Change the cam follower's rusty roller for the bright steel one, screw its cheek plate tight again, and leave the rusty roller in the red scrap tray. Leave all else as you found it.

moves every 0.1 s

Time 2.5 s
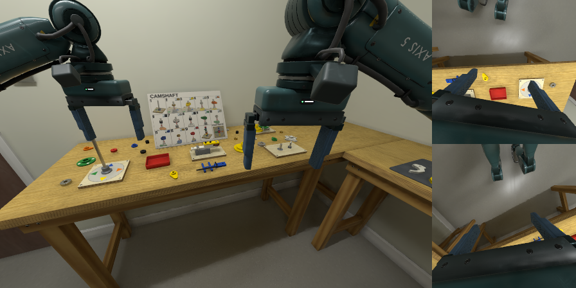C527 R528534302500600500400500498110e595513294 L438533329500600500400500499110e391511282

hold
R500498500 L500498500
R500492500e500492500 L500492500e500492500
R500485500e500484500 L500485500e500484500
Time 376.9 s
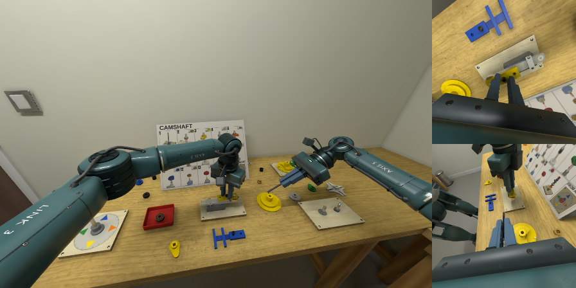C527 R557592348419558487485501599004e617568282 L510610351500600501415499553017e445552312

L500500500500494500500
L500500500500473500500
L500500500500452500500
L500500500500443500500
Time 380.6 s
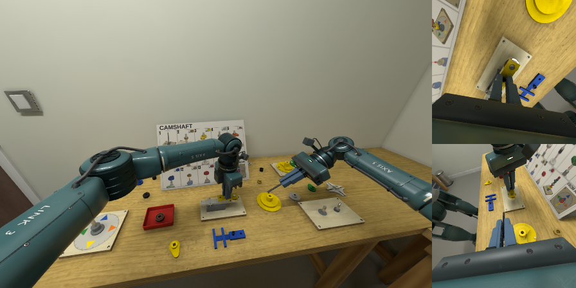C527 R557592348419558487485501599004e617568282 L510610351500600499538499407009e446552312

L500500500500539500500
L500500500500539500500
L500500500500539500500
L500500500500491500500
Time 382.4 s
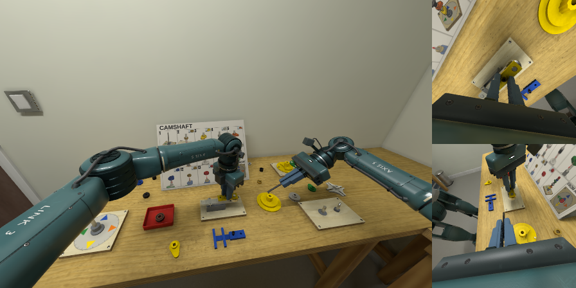C527 R557592348419558487485501599004e617568282 L510610351500600499570499428017e446552312

L500500500500451500500
L500500500500471500500
hold
L500500500500499500500
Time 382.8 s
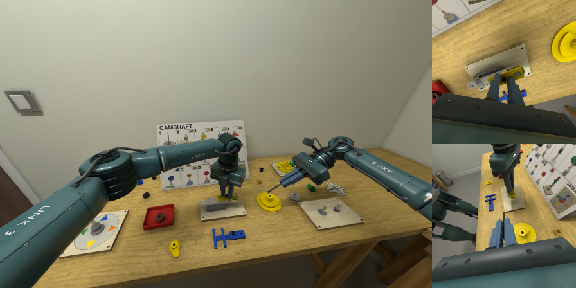C527 R557592348419558487485501599004e617568282 L510610351500600499591499458017e446552312

hold
hold
L500500500500500500496
hold
L500500499500500500497
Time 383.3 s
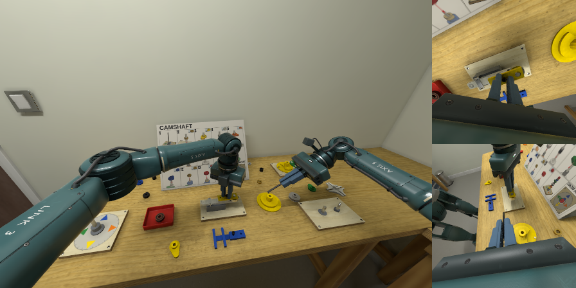C527 R557592348419558487485501599004e617568282 L510610351500600499591499458010e446552312

hold
L500500500500500500497
hold
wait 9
L501500500500501500500
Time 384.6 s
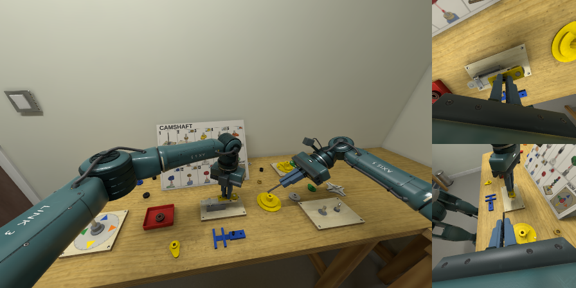C527 R557592348419558487485501599004e617568282 L510610351500600499591499458009e446552312

L500500500500505500500
L500500500500509500500
L500500500500510500500
L500500500500511500500
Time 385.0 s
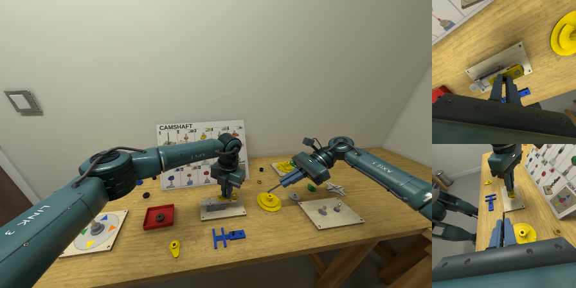C527 R557592348419558487485501599004e617568282 L510610351500600499584499446009e446552312

L500500500500511500500
L500500500500510500500
L500500500500511500500
L500500500500511500500
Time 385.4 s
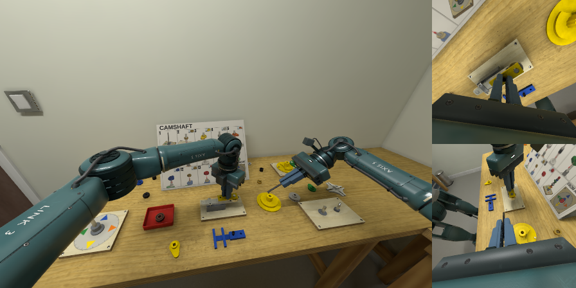C527 R557592348419558487485501599004e617568282 L510610351500600499574499433009e446552312

L500500500500511500500
L500500500500510500500
L500500500500510500500
L500500500500511500500
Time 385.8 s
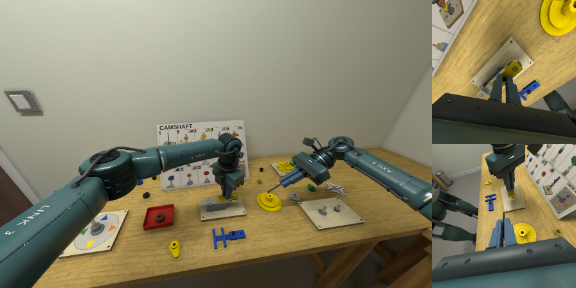C527 R557592348419558487485501599004e617568282 L510610351500600499563499422009e446552312

L500500500500511500500
L500500500500510500500
L500500500500510500500
L500500500500511500500
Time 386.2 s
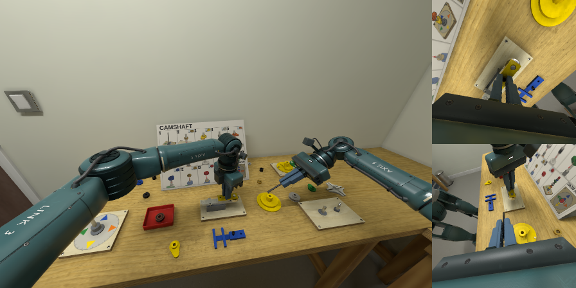C527 R557592348419558487485501599004e617568282 L510610351500600499549500413009e446552312

L500500500499511500500
L500500500499510500500
L500500500500510500500
L500500500500511500500
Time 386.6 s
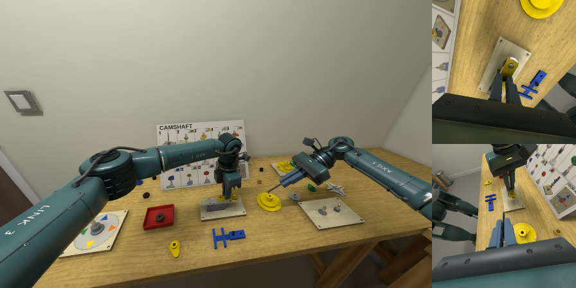C527 R557592348419558487485501599004e617568282 L510610351499600499534499406009e446552312

L500500500500511500500
L500500500500510500500
L500500500500510500500
L500500500500510500500
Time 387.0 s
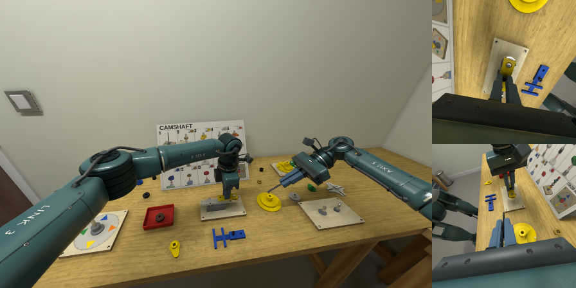C527 R557592348419558487485501599004e617568282 L510610351499600499519499402009e446552312

L500500500500506500500
hold
hold
L500500500500503500500
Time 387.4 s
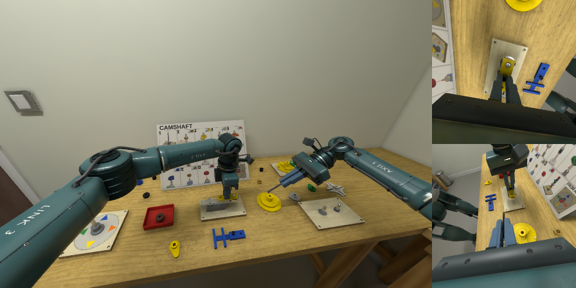C527 R557592348419558487485501599004e617568282 L510610351499600499515499401009e446552312

L500500500500515500500
L500500500500526500500
L500500500500530500500
L500500500500531500500
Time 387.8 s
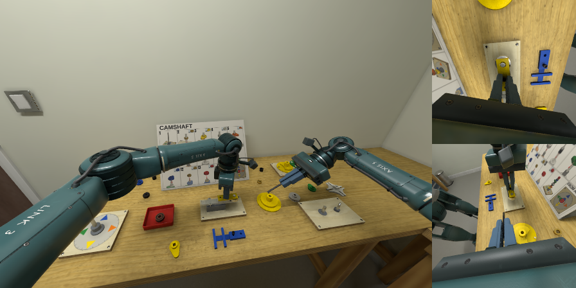C527 R557592348419558487485501599004e617568282 L510610351499600500477499403009e446552312

L500500500500523500500
L500500500500510500500
hold
hold
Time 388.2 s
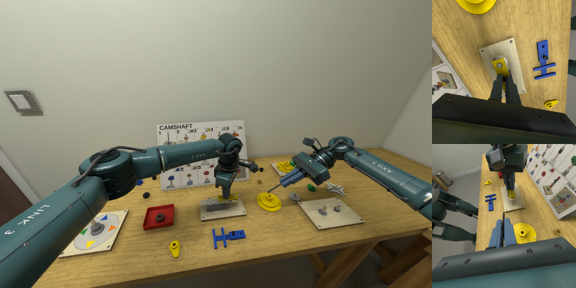C527 R557592348419558487485501599004e617568282 L510610351499600500463499407009e446552312

L500500500500499500508
hold
hold
hold
hold
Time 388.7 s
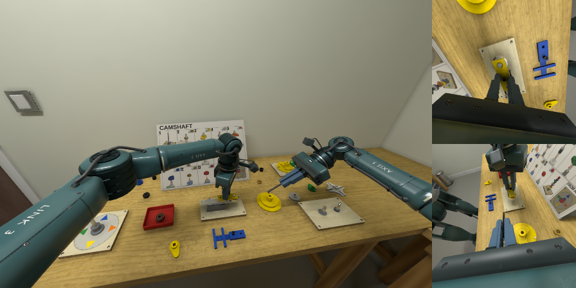C527 R557592348419558487485501599004e617568282 L510610351499600500463499407017e446552312

L501493500500500500505
L501486500
L501487497500497500500
L501492494500494500500
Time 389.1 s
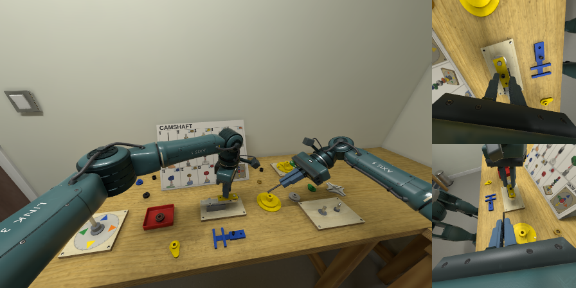C527 R557592348419558487485501599004e617568282 L510606350499600500466499406022e446550312

L502495489500491499500
L503496483499490499500
L503498479499490500500
L504501478500489500500
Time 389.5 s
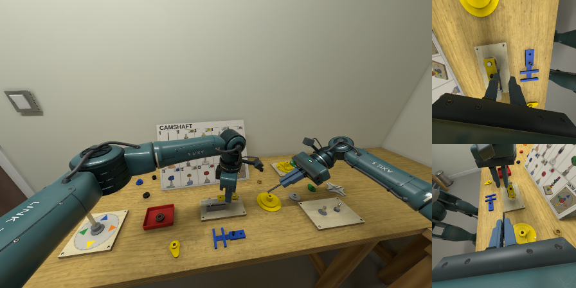C527 R557592348419558487485501599004e617568282 L512604343500600499481499402022e443549312

L504504476500488500500
L504507474500489500500
L504509474500489500500
L503510476499489500500
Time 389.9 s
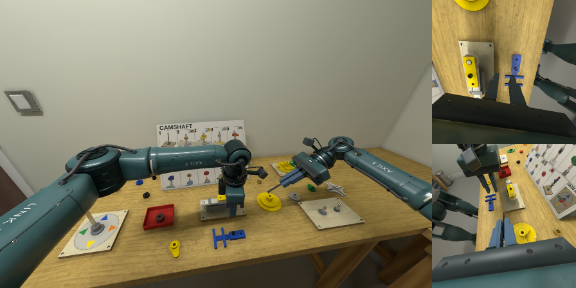C527 R557592348419558487485501599004e617568282 L513607331500600500498500400022e441550312

L502512482499490500500
L502514486500490500500
L501516490500492500500
L501517492500495500500
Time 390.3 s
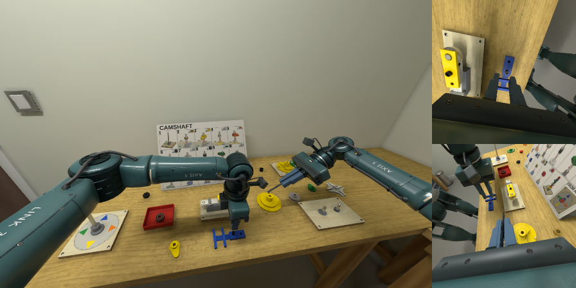C527 R557592348419558487485501599004e617568282 L514614326500600499512499401022e440553312

L501517495500497500500
L501516497500498500500
L501510499500498500500
hold
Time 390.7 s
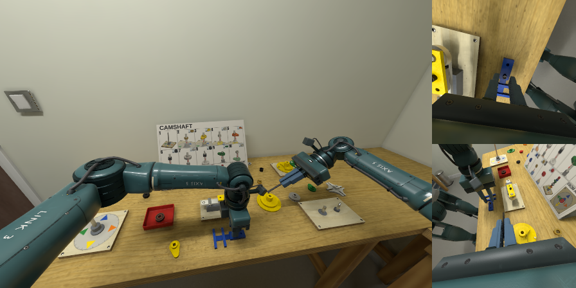C527 R557592348419558487485501599004e617568282 L514619324500600499515499401022e441557312

hold
hold
L500501499500500500495
L500503499
L499505499
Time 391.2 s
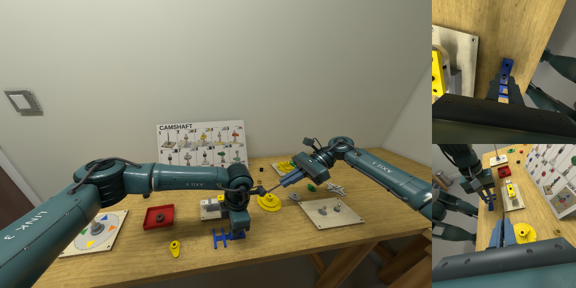C527 R557592348419558487485501599004e617568282 L514620324500600499515499401017e441557312

L499505500
L500504500
L500503500
L500502500
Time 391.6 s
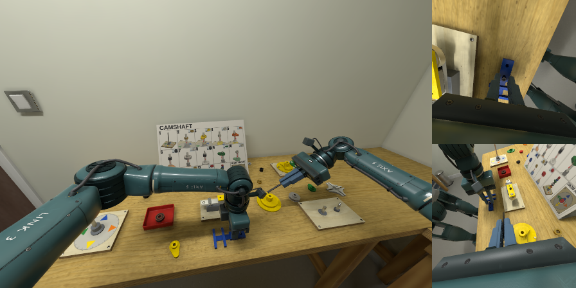C527 R557592348419558487485501599004e617568282 L514622324500600499515499401017e441558311

hold
L500500500
hold
L500500500500500500495
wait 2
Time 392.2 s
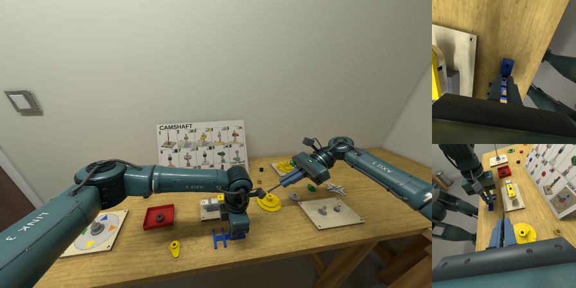C527 R557592348419558487485501599004e617568282 L514622324500600499515499401012e441558311

L500500500500500500497
hold
L500500500500500500497
hold
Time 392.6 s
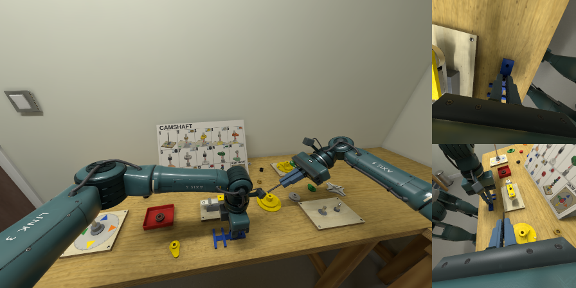C527 R557592348419558487485501599004e617568282 L514622324500600499515499401009e441558311

hold
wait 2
L500492499
L500484499500499500500
L500478500500496500500
